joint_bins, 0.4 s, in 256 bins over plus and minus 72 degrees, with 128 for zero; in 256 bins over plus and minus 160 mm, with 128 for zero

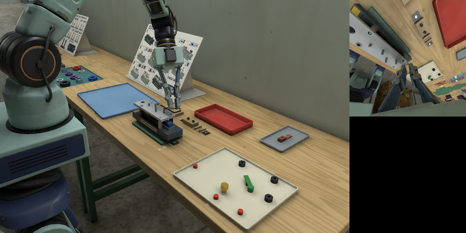R joints -9 37 12 104 -33 65 -27, 445 20 124, -18 -47 -87, 93 -38 1, 11. Torso joints 430. Base. Camera -107 -693 522, 55 71 -45, 79 -61 1

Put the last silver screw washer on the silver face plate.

127 128 128 131 127 126 130 18 128 128 128 128
